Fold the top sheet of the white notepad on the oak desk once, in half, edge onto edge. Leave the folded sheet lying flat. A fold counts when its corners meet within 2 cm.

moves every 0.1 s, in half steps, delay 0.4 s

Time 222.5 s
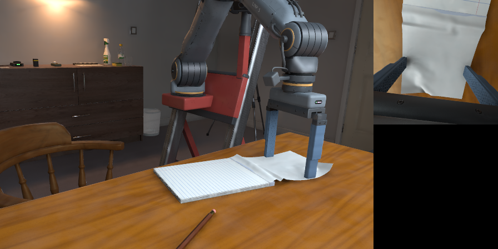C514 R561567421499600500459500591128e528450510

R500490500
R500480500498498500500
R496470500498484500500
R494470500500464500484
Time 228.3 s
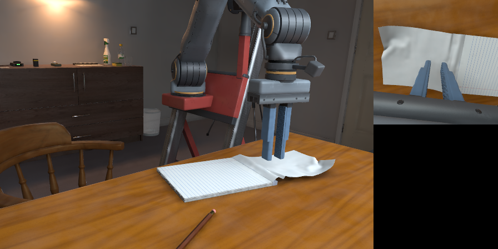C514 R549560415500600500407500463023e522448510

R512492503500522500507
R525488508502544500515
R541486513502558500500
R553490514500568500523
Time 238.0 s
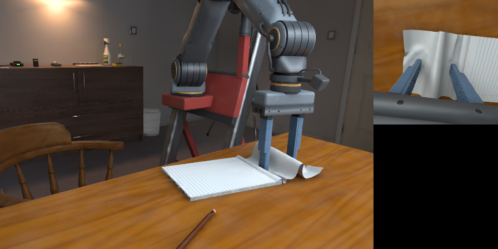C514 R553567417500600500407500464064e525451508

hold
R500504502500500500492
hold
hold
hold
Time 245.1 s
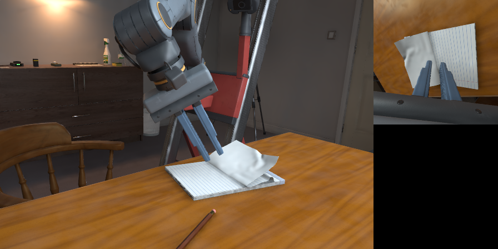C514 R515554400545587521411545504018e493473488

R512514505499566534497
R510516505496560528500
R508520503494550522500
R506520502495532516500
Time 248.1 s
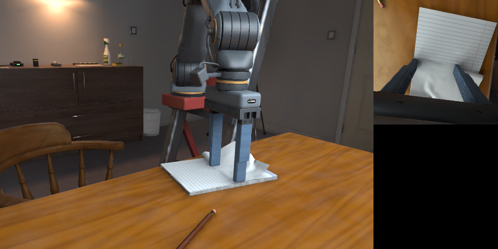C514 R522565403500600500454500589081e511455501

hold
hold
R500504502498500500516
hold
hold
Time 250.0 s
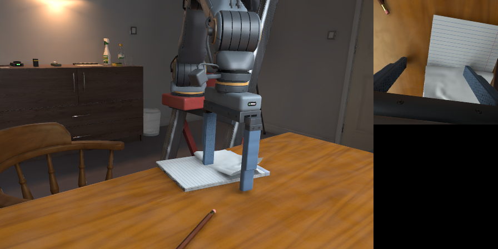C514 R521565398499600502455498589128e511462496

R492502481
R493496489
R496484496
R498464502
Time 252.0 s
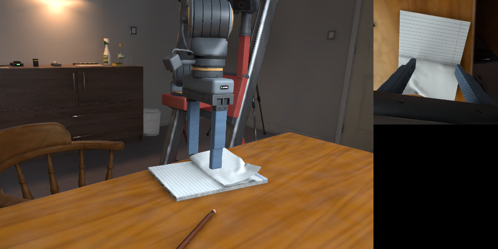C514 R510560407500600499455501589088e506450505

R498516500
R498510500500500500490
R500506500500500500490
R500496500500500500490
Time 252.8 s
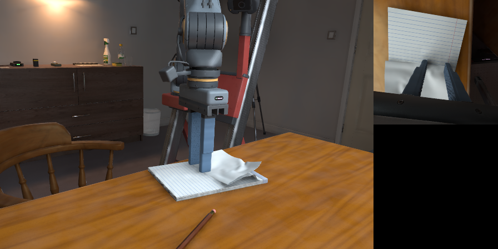C514 R508565409500600500455500589029e505450505

R490506521
R493514509
R496516502500500500503
R498520500
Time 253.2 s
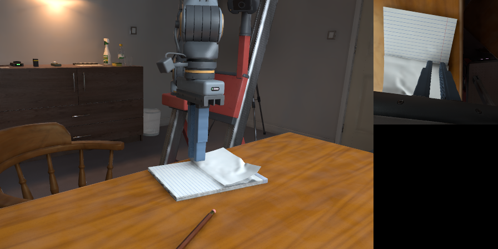C514 R506561414500600499455501589016e504445511

R498516500
hold
R498506500502500500508
R500494500
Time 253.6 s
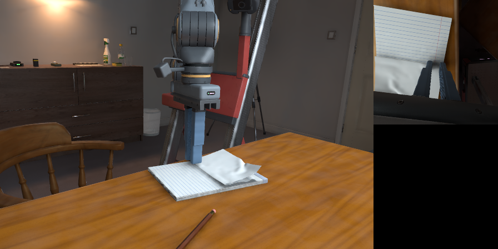C514 R505565416501600499455501589016e503445510

R502480498500500502526
R513458487
R526446476500500500535
R535450471
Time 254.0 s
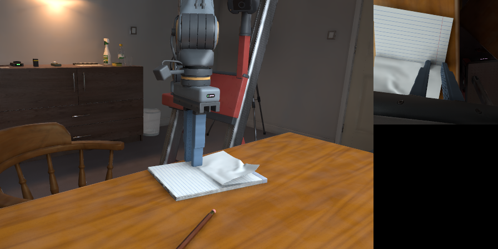C514 R505564416501600500455500589024e503446510

R535462469
R522478480
R507494493
hold
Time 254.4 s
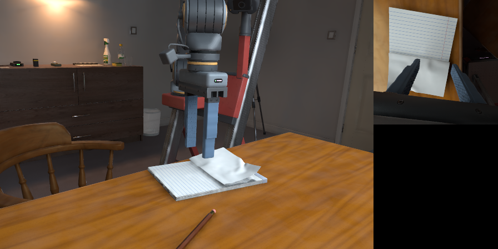C514 R510554411500600500455500589080e506446510

hold
R518502503498500500532
R536506505498500500540
R548510506500500500540
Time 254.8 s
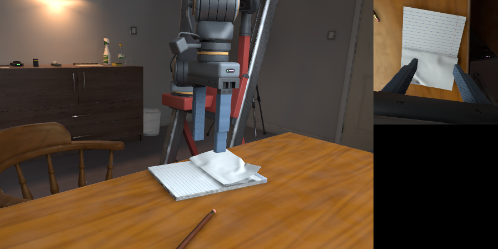C514 R513552408500600500455500589080e507447508

R551514508500502500540
R549516510500500500540
R541516509500500500523
R524510504
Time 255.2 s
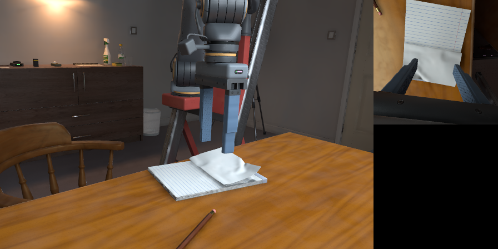C514 R518553409500600499455501589080e508447509

hold
R500500500
hold
hold
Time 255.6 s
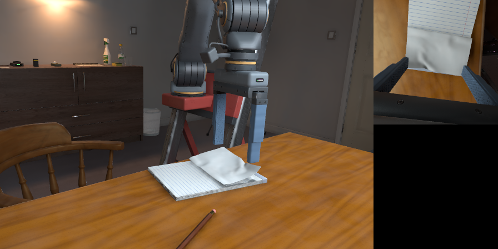C514 R528556411500600499456500590127e513447509

hold
R496494502500476498485
R492492503502452498465
R488492505502436500500
R484498505500428502460
R481498506498424500460
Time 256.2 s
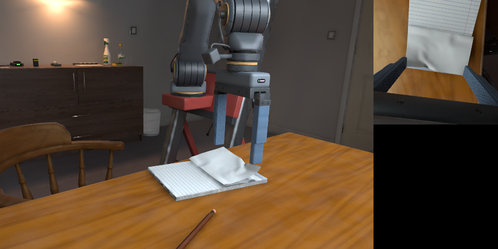C514 R528556411500600499456500590127e513447509

R481502508500424500461
R481502508500422502500
R483504507500422502500
R485506507500424500500
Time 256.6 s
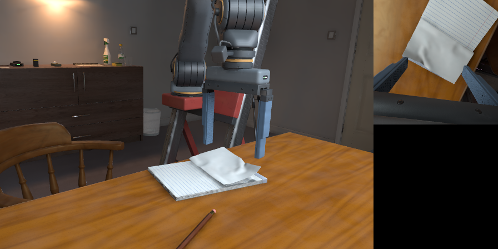C514 R525555412500600500420500561111e512447510

R489510507500430500500
R492512505500440500500
R494516503500452500500
R496522502500470500500
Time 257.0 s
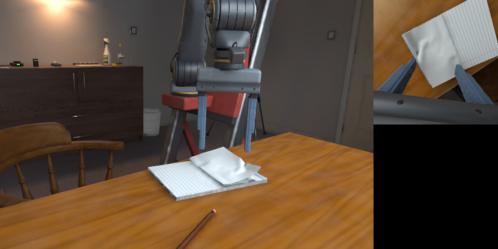C514 R521556413500600500400500498073e510445511

R500524502500484500500
R500524500
R500520500
R500518500
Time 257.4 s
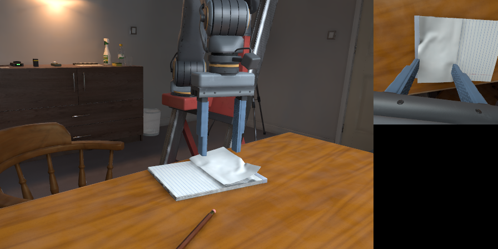C514 R519558414501600500408501460072e509445511

R500514500
hold
hold
R498504500500500500496
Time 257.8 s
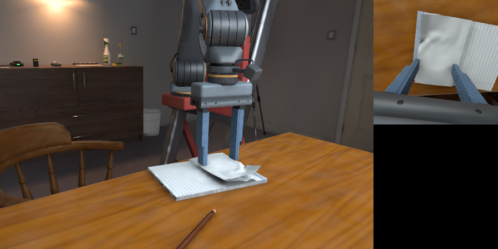C514 R519564415501600500411501454072e510447509

R494504498500500500490
R492504495
R490504495500500500490
R492504497500500500490
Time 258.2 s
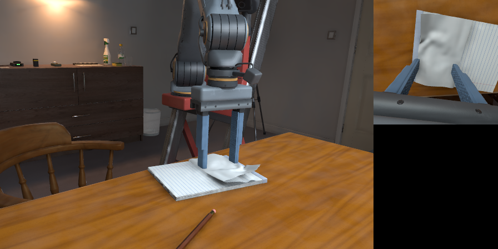C514 R519565414500600500411500454072e510447509

R494504500
hold
hold
R498504500500500500507
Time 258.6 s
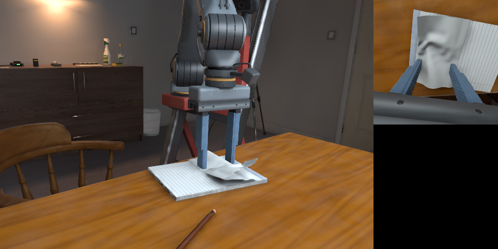C514 R518565414500600500411500454063e509447508

hold
hold
hold
hold
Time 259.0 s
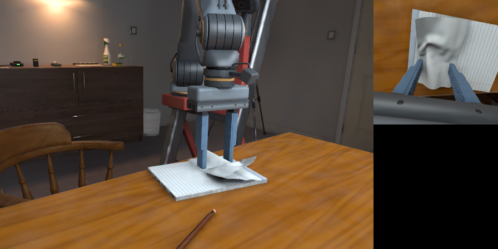C514 R517565413500600500411500454058e509447508

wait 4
R502500502500502500507
R502494502500502500540
R504480502500500500534
R504464500500500500540
R504452502500500500528
R502452502
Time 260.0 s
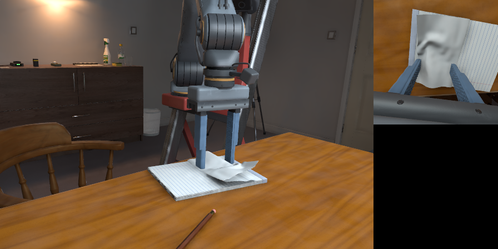C514 R517565414500600500411500454075e509447508

R502468502
hold
hold
R514500481500502500464
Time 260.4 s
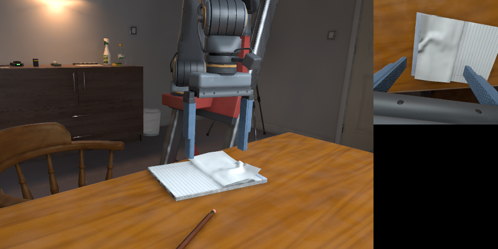C514 R518555414500600500411500454127e509444512

R527502462500504500460
R538508447502502500460
R541508439500500500460
R541514439500500500460
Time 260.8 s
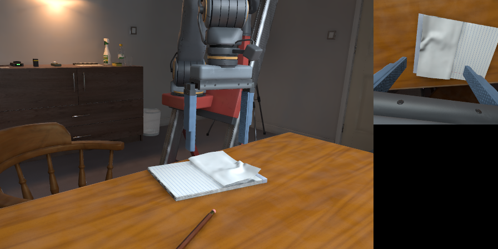C514 R519554413500600500411500455127e509445511

R536516449500500500460
R523520466498500500461
R512520481
R505520490
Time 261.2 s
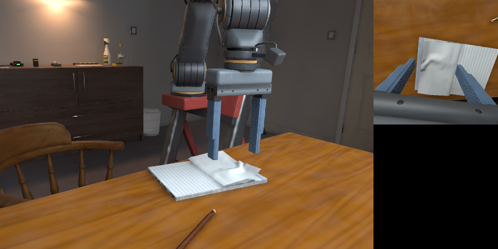C514 R528556400500600501410500456087e514456500

R502524498
R500520500
R500518500
R500516500
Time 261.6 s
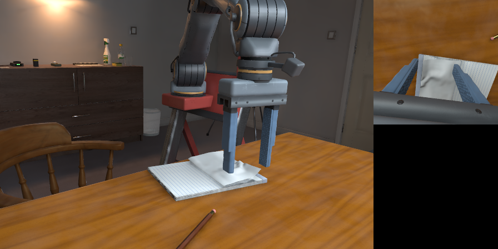C514 R531560395500600500410500456067e516462496

R500512500500500500495
R498506500
R496506498500500500490
R494506498500500500490
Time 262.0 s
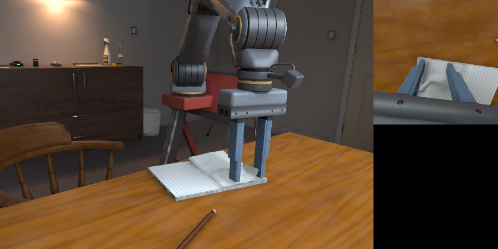C514 R531564395500600500410500456048e516463495

hold
R494506500
hold
R496506500
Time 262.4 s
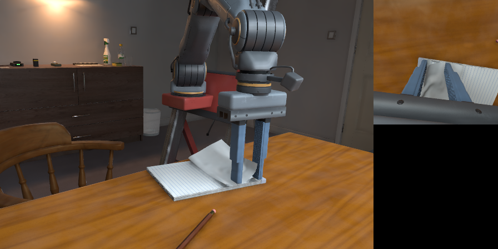C514 R531565395500600500410500456039e516464495

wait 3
R498500500500500500504
R498494500500500502500
R504486504
R509478507
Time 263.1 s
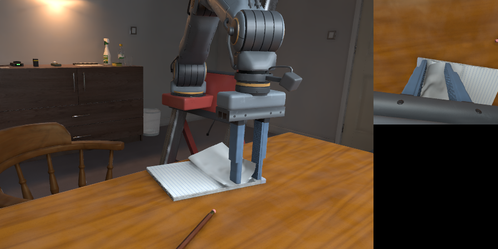C514 R531565394500600500410500456039e515464494

R508472505
R500468500
R488472495
R479482492
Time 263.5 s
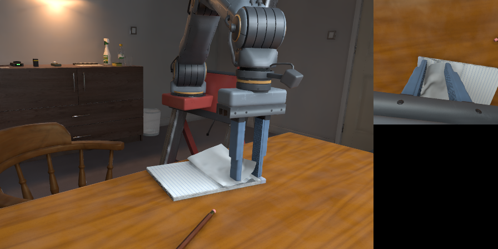C514 R532562395500600500410500456043e516463495

R484492495
hold
hold
hold
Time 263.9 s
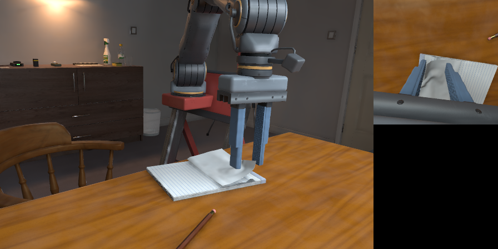C514 R530557394500600500410500456043e516462496

R510494505
R519488510500500498500
R517480509
R506478504
R490478495
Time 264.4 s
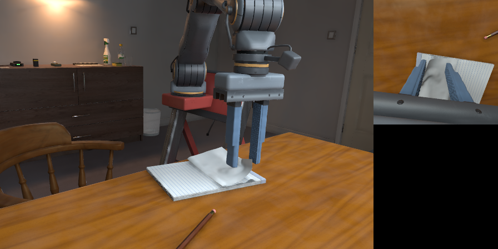C514 R529556394500600500410500456043e515462496

R475486486
R461498481
R457506480
R473506488
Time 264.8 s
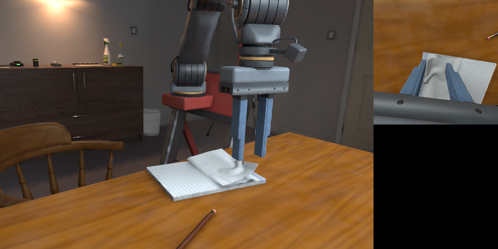C514 R532553396500600500410500456043e516460498

hold
hold
hold
R500510502500500502520
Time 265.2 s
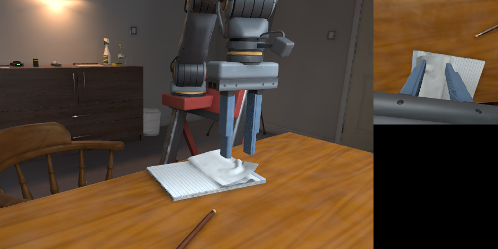C514 R524551392501600500410501456043e512463495

R502522504
R505530506
R505532506
R507532507
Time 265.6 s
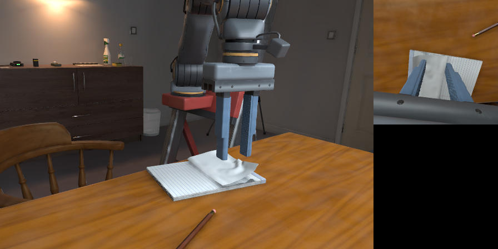C514 R524552392500600500410500456043e512463495

R507530507
R506526504
R504522502
R502518502
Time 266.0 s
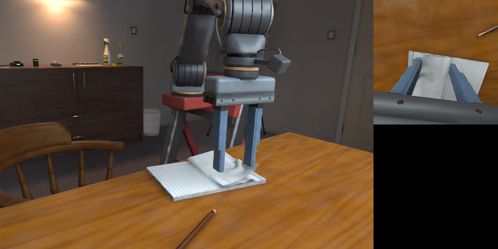C514 R525559393500600500410500456063e513463495

R500514500
R500508500
R500506500498500500494
R498506500
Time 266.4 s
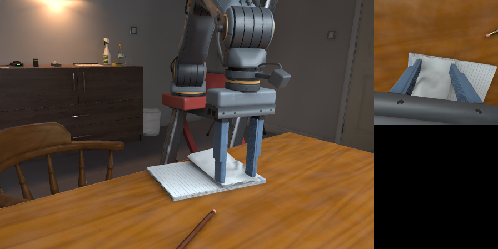C514 R526564394500600500410500456063e513464494

R496506498500500500490
R494506498
R494506498500500502494
R492506497
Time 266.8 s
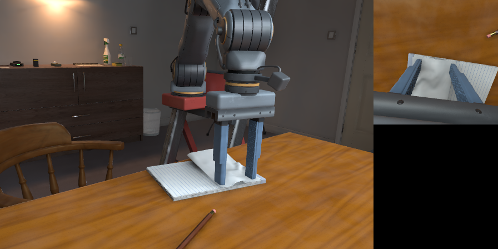C514 R526565394500600500410500455063e513464494

R492506497500500500494
R492506497
R494506498
hold
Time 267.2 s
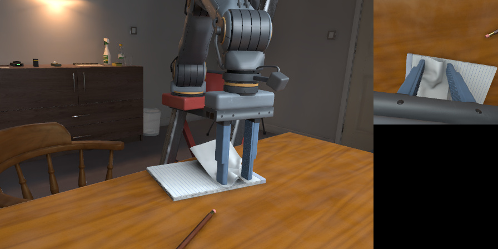C514 R525565393500600500411500455048e513464494

R496506500
hold
hold
R496500500500500502500
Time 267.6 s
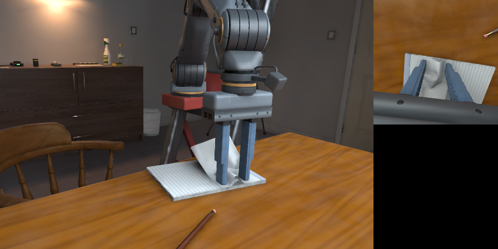C514 R524565393500600500410500455042e512465494

R496492500
R498480500
R498468498
R498460496
R494454496
R491452493
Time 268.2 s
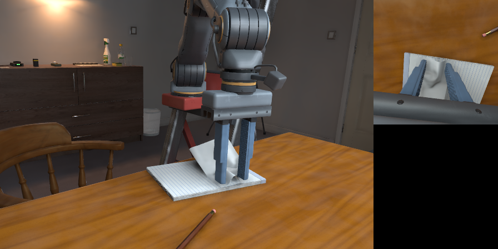C514 R523563393500600500410500456042e512464494

R491456491
R495474494
hold
hold
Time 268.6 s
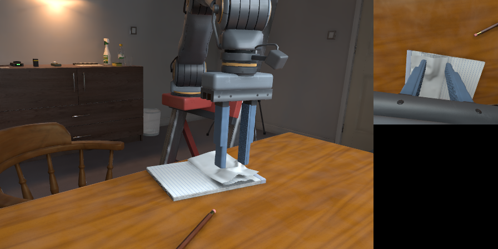C514 R523555392499600500410499455042e512463495

hold
R494478505500500500540
R485456513500500498540
R474442526500500498540
R465444537500500500540
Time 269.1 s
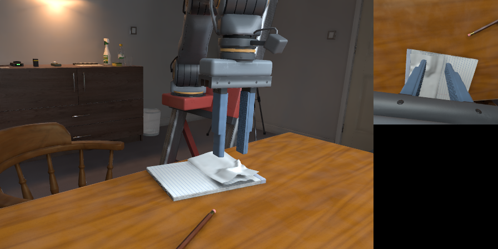C514 R522550391499600500410499455042e511463495

R458446545500500500540
R458456547502500500540
R467472537502500500532
R478484526
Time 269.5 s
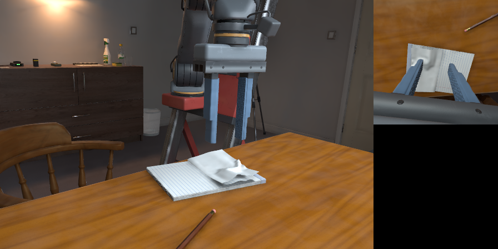C514 R518542393500600500410500456067e509458498

R489494513
hold
hold
R500500500
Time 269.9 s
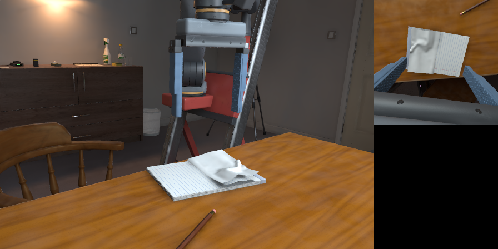C514 R510532403500600500410500455128e505447508

R500504502500500500460
R503526510500500502460
R508550521500500502460
R512574529
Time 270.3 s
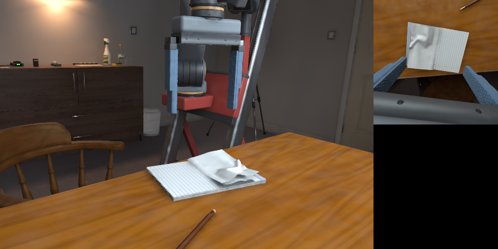C514 R509532404500600500410500456128e505447509

R511588533498500500460
R512588529498500500462
R510576521
R509560513
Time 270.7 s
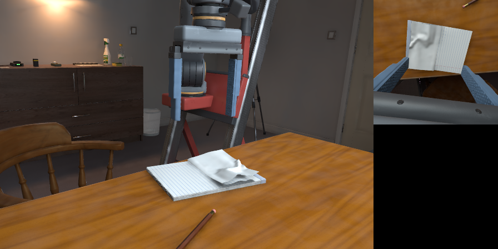C514 R510538407499600500410500455107e506446510

R505542506
R504528504
R502520500
R500516500
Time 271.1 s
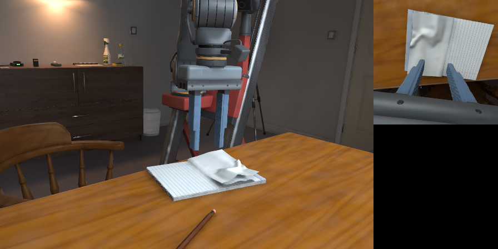C514 R512558413499600500410499456050e507446510

R500514500
R500508500
R500506500502500500495
R498506500
